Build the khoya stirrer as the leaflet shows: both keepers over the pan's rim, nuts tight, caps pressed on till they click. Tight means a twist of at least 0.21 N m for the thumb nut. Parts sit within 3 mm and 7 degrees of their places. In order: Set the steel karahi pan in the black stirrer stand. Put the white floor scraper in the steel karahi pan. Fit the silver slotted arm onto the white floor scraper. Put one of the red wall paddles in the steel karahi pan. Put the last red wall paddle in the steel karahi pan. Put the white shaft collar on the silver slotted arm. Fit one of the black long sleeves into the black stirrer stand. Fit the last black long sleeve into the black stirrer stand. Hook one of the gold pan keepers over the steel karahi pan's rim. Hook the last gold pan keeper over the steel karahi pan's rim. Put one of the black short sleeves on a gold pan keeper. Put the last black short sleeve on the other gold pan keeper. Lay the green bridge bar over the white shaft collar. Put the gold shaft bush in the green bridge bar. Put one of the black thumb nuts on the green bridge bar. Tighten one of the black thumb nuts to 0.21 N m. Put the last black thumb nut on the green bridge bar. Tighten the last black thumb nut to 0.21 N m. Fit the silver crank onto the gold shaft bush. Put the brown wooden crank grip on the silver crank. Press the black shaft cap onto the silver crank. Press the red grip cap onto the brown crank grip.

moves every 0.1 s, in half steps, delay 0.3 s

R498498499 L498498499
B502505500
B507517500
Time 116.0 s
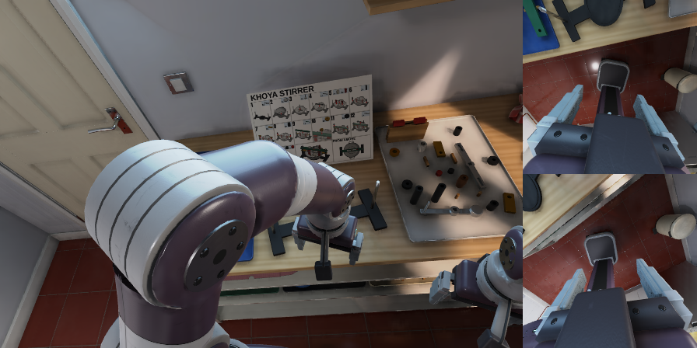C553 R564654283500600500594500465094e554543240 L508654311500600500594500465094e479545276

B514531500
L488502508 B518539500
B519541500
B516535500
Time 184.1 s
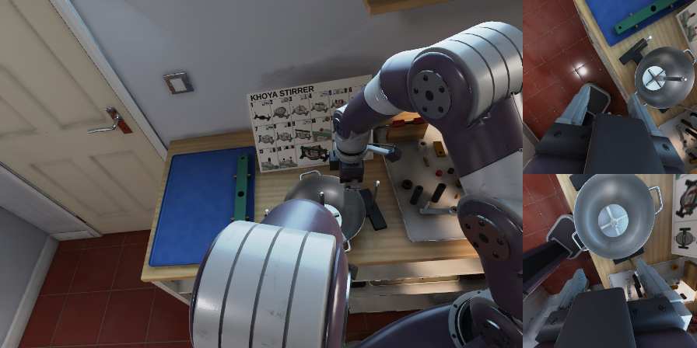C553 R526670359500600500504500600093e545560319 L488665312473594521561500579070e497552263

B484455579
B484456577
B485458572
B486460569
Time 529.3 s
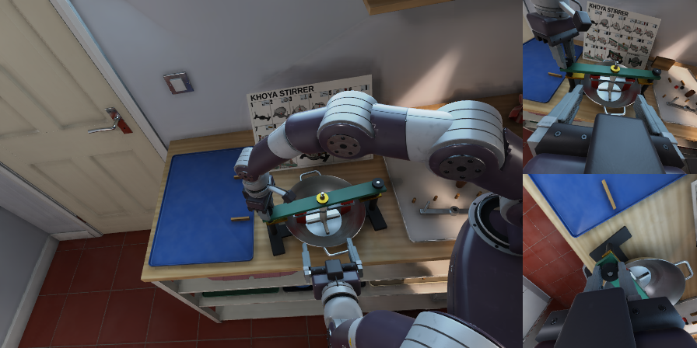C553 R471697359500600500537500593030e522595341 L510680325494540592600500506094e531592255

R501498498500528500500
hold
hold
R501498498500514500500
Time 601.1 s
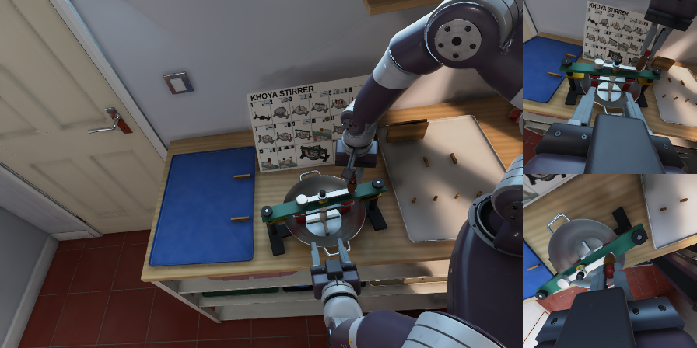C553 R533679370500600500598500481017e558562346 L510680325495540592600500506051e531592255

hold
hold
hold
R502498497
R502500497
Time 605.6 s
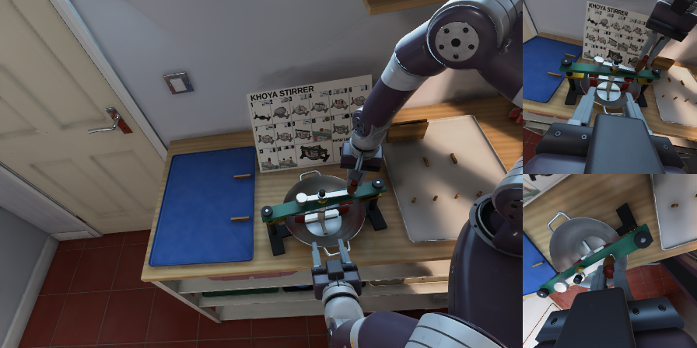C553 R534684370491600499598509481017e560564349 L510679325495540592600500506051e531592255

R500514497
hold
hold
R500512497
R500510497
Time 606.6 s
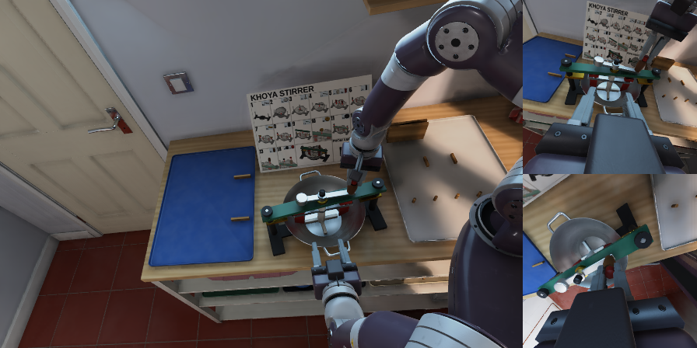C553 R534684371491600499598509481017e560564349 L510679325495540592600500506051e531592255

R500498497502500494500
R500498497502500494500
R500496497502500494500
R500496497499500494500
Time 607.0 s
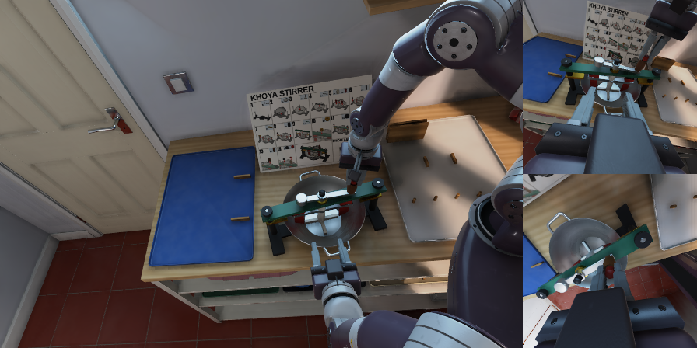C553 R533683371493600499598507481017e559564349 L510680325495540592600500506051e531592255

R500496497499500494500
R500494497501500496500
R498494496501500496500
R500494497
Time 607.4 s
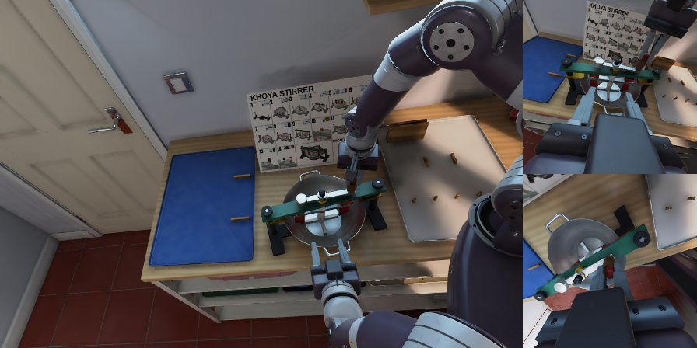C553 R533682371497600499598503481017e558563348 L510680325495540592600500506051e531592255

R501496498501500498500
R502496497
hold
R502496497
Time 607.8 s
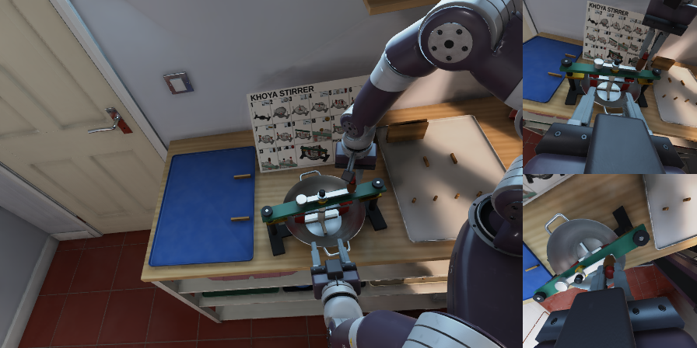C553 R533682371500600500598500481017e557563347 L510680325495540592600500506051e531592255

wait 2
R501496498
R501494498
hold
R502494497
R501492496
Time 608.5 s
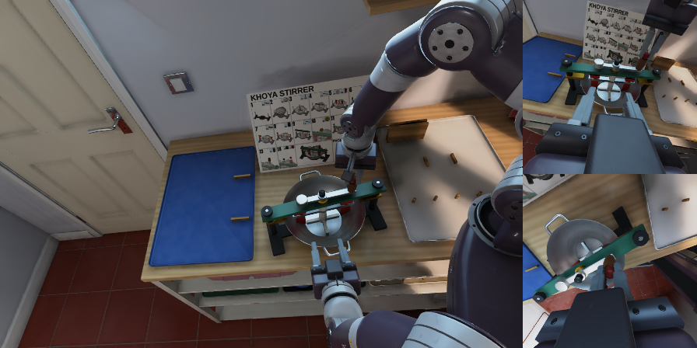C553 R533681370500600500598500481017e557563347 L510680325495540592600500506051e531592255

hold
hold
hold
hold
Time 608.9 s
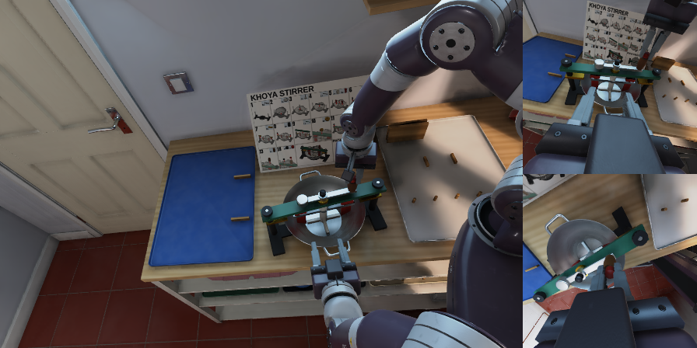C553 R533681370500600500598500481017e557562347 L510680325495540592600500506051e531592255

hold
R502498497
R504500498
hold
R501500498
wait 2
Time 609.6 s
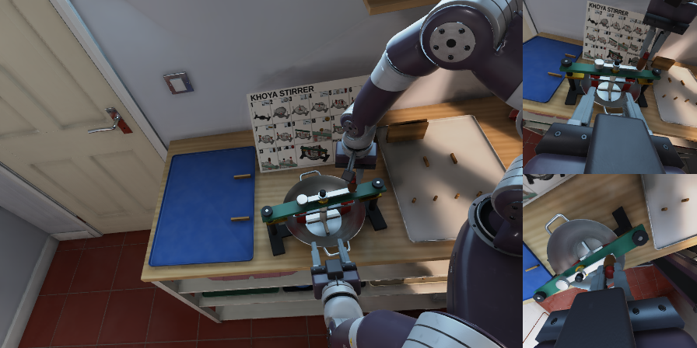C553 R533681370500600500598500481017e557563347 L510680325495540592600500506051e531592255

R501498496500500500523
hold
R501498498
hold
hold
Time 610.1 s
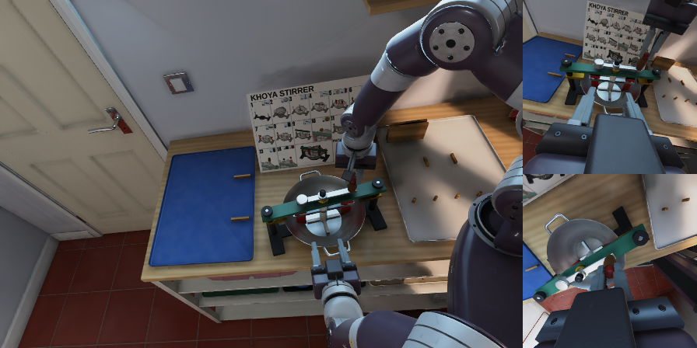C553 R533681370500600500598500481031e557563347 L510680325495540592600500506051e531592255

hold
R502488497500500500504
R504476495500500500514
R505460497
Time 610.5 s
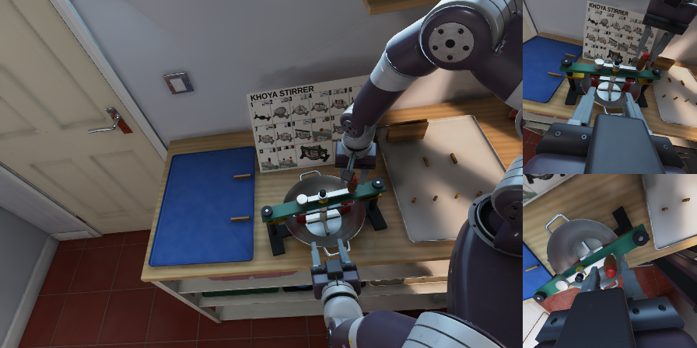C553 R533681370500600500598500481040e557563347 L510680325495540592600500506051e531592255

R511448496500498500512
R527446498500494500500
R546452501500492500512 L502498497502500501518
R566466504500488500500
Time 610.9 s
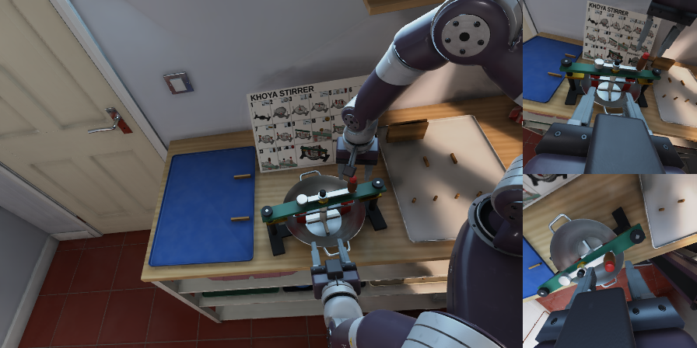C553 R533675370500600500598500481066e560560345 L510680325495540592600500506051e531592255

R579478507501484498510 L501498498500500500535
R589488507501482498500
R593492505500482497505 L501498498500500500504
R593492502500482497500
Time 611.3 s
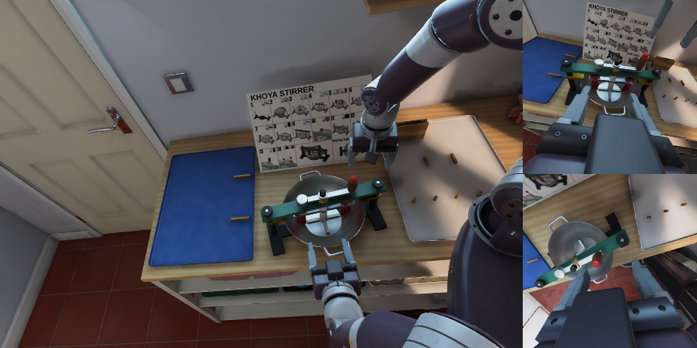C553 R544667371499600500599501488088e569553340 L510680325495539592600500506083e531592255

R593494502501484498500e538486497
R594496501501486498500
R594498501500486497500
R594500504500486497500
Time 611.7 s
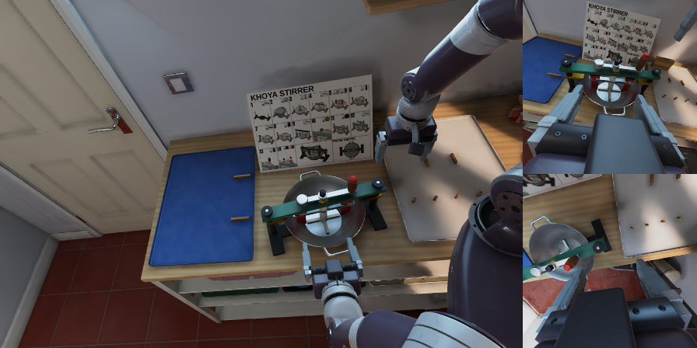C553 R563665373499600500600501502093e579550338 L510680325495540592600500506094e531592255

R593500505500486497500
R582500504501488496500
R570500502501490496500
R551502500
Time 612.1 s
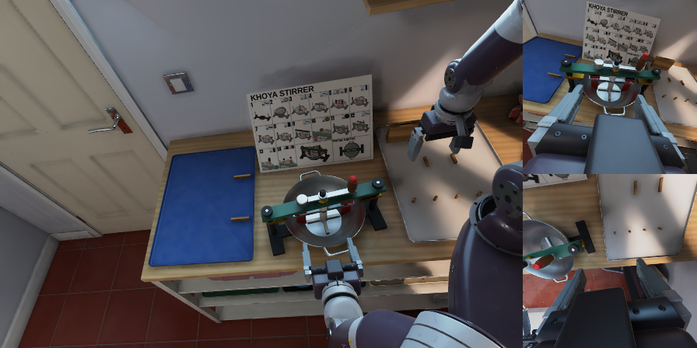C553 R583665374498600500599502512093e587548338 L510680325495540592600500506094e531592255

R533502501500496497500
R516502500
R507500498
hold
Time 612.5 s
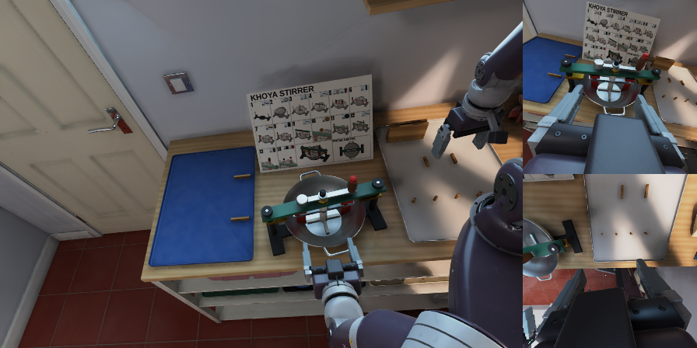C553 R596665375499600500598501518093e593548339 L510679325495540592600500506094e531592255

hold
R496498499500504500500
R490500500500508500500
R481500498500514500500
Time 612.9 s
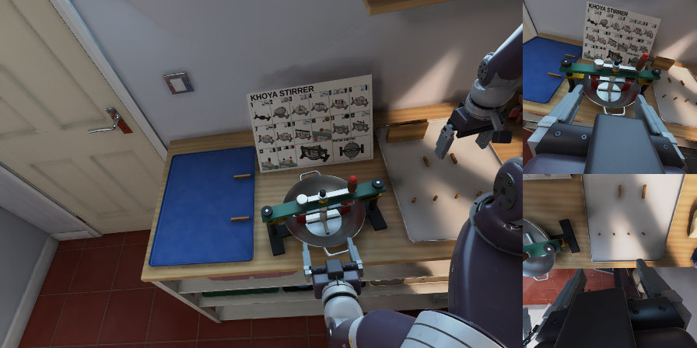C553 R597665375500600500598500519093e594548339 L510680325495540592600500506094e531592255

R471500498500520500494
R465500495502526501500
R461502494502530501492
R458502495500532500500
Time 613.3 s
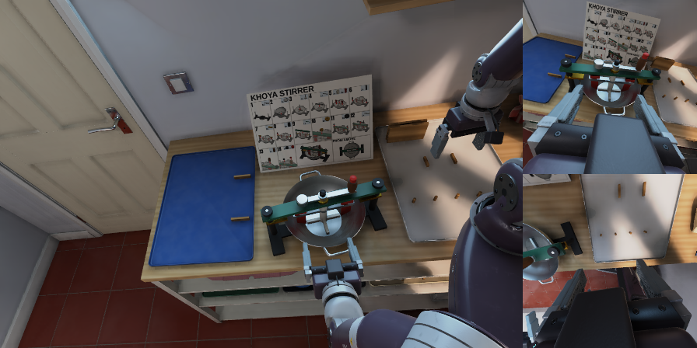C553 R594666375500600500599500511093e593548340 L510679325495540592600500506094e531592255

R457500496500532500496
R458500498502532501500
R458500498500532503496
R458500495500532503500
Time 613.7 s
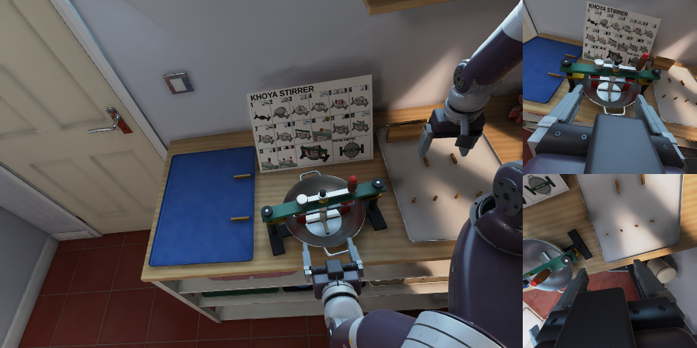C553 R585666375501600500599499489079e589549340 L510679325495540592600500506094e531592255

R458500495499534502497
R458500495499532502500
R457500496502532501496
R458500495502532501500
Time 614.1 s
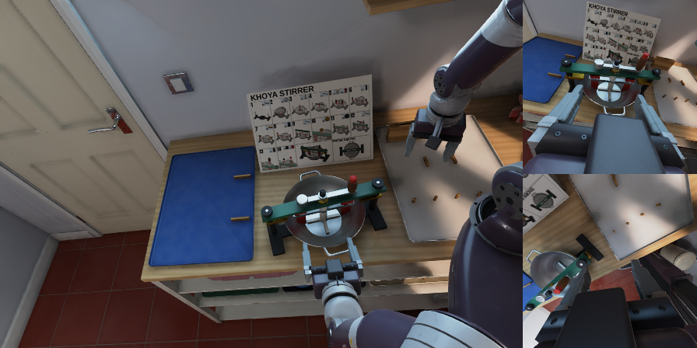C553 R576667374500600500594500465073e585549340 L510680325495540592600500506094e531592255

R459500493500532503497
R458500495499532502500
R460500496499532502496
R460502496500532503500
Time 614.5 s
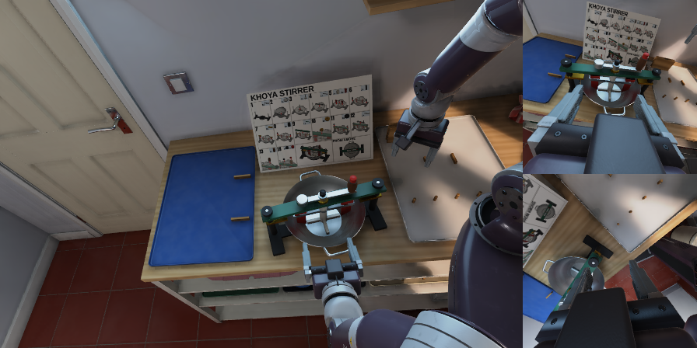C553 R567667374501600500583500444066e581550341 L510680325495540592600500506094e531592255

R458502495502532501496
R454502494500532500500
R449506493499532502497
R448510494500532503500
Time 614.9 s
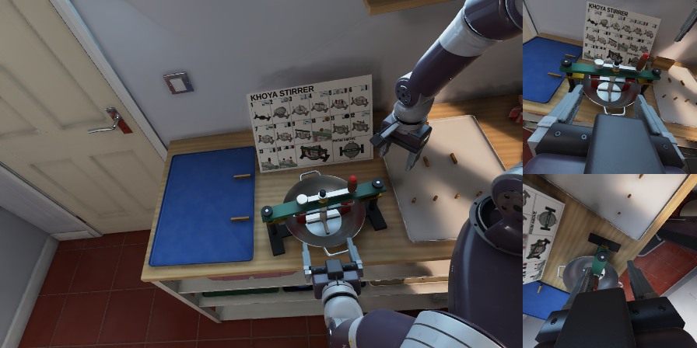C553 R558668373500600500567500426057e577551342 L510680325495540592600500506094e531592255

R448510494500532503497
R447508493500532503500
R447510493502530501497
R451512497500528500500
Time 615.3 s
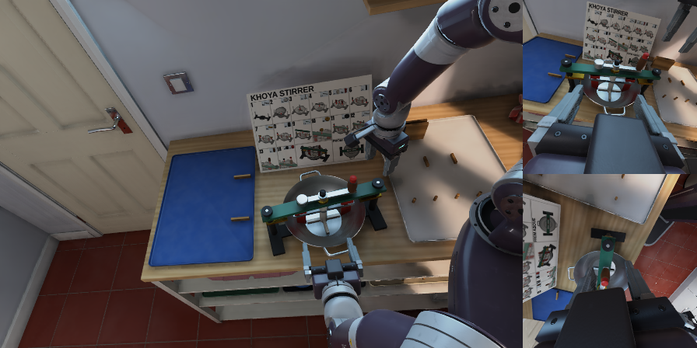C553 R547670372500600500547500412052e571553343 L510680325495540592600500506094e531592255

R458514498499524502500
R470520496500518503500
R482526493500512503500
R494530495
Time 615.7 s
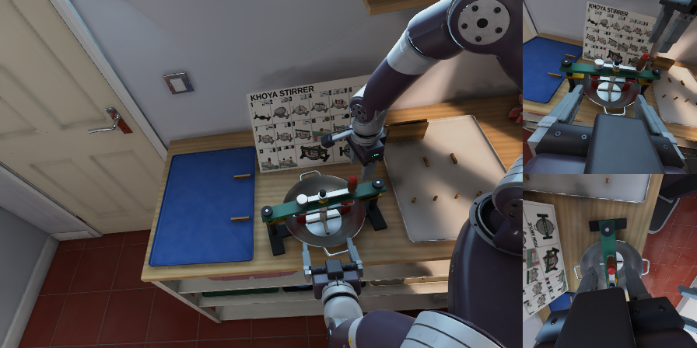C553 R536672372501600500527500404049e563556344 L510680325495540592600500506094e531592255

R500532497
R502534497
R500534497
R500530497
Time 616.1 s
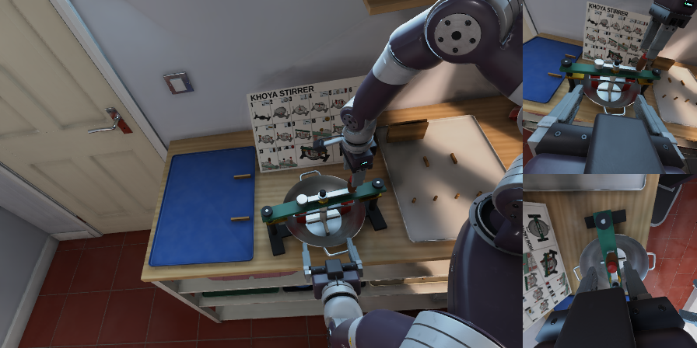C553 R533679371500600500519500402049e558560347 L510680325495540592600500506094e531592255

R502526497
R502516497
R502508497
R502502497
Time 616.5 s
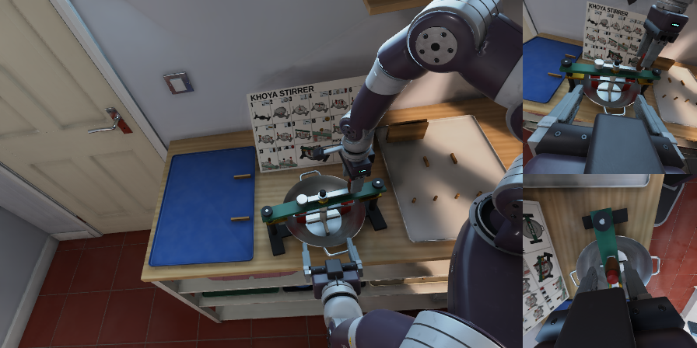C553 R532686371500600500520500402049e555565350 L510680325495540592600500506094e531592255

R501500498
hold
hold
R502498497500500500497
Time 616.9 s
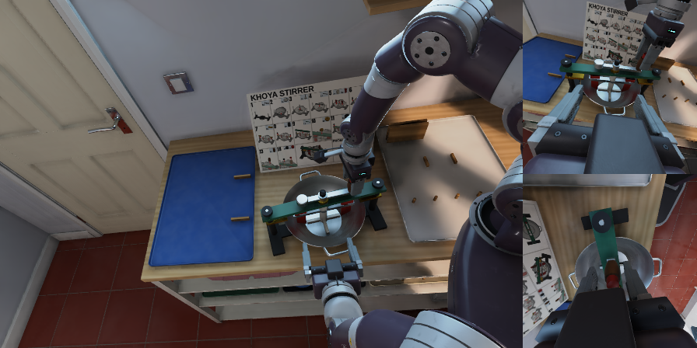C553 R533688371500600500520500402049e554567351 L510680325495540592600500506094e531592255

hold
R502498497500500500497
hold
R500498497501500498497
Re493494505
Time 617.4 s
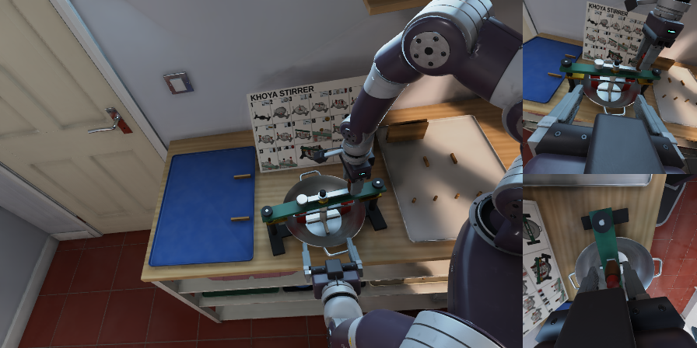C553 R533688371500600500520500402046e554567351 L510680325495540592600500506094e531592255

R501496498502500501497
hold
R502498497500502500497
hold
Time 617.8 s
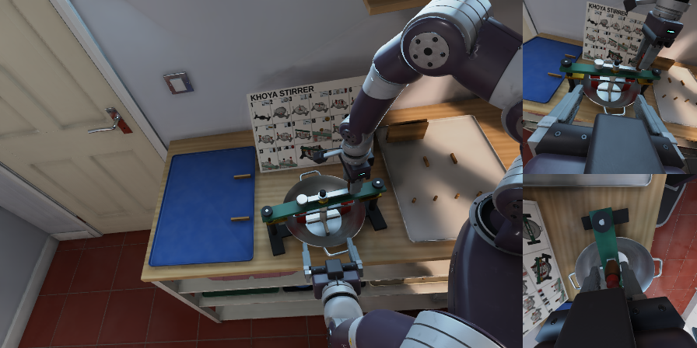C553 R533688371500600500520500402040e553567351 L510680325495540592600500506094e531592255

R501498498500500500497
R501498498
R501498498500500500497
hold
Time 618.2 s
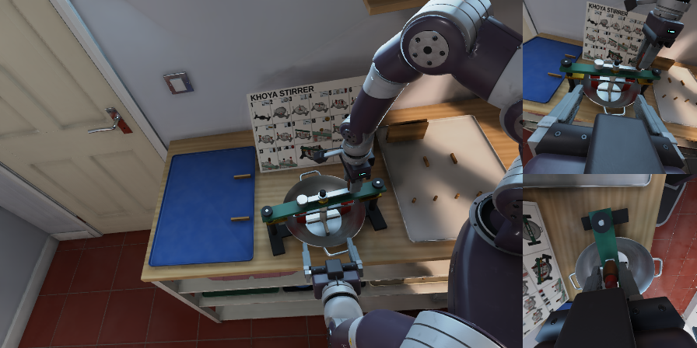C553 R533688371500600500519500402034e553567351 L510680325495540592600500506094e531592255

R501498498500500500497
hold
hold
hold
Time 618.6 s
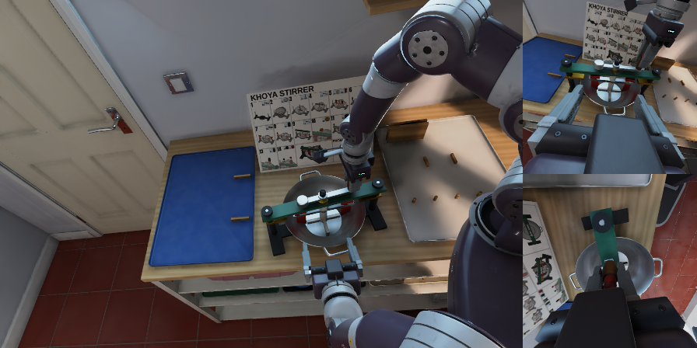C553 R533688371500600500519500402028e553567352 L510680325495540592600500506094e531592255

R501498496502500501520
hold
R502498497500500500500
hold
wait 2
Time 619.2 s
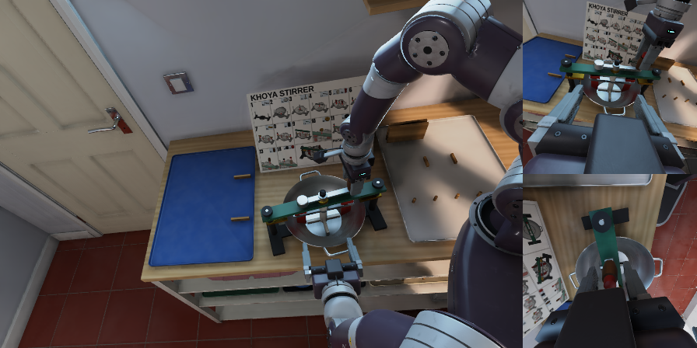C553 R533688371500600501519501402048e553567351 L510680325495540592600500506094e531592255

R501488498
R501476498500500500505
R504462498
R507448498500500500509
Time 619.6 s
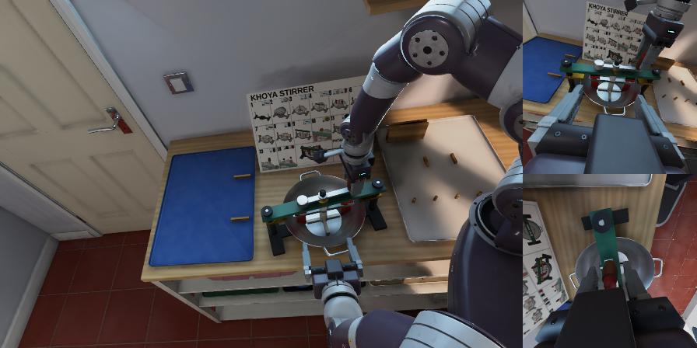C553 R533688371500600500519500402048e553567352 L510680325495540592600500506094e531592255

R518444499
R533448503500500500511
R551462507
R568478511500500500512
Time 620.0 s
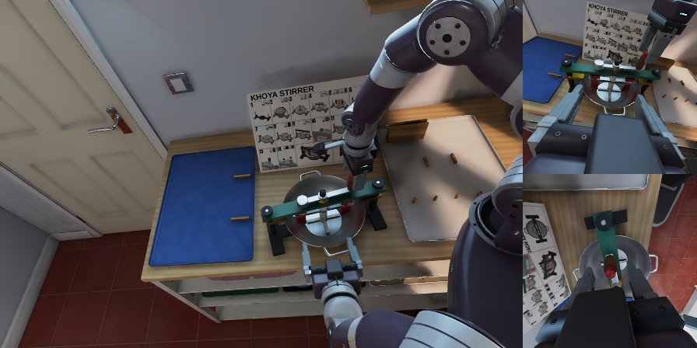C553 R534679372500600500519500402060e557562349 L510680325495540592600500506094e531592255

R581486514
R584492516500500497508
R586500515
R586506515500500497503
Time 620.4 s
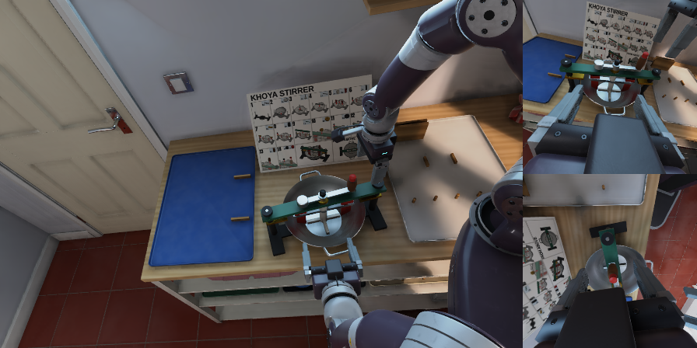C553 R545673374499600500519501402083e566555346 L510680325495539592600500506094e531592255

R583512518
R581516521501500498500
R584522523
R587524523
